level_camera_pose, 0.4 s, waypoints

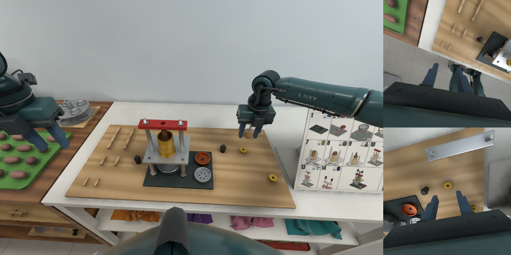R 212 424 419, -1 100 0, 100 1 -5, 44. L -343 296 260, 0 100 1, 99 0 12, 42. Base. Camera 539, 0 68 73, 100 0 0
R553606355499600500600501495044 L414574315500600501599500512042 B500500500

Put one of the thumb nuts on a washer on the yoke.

R553628354500600500600500495044
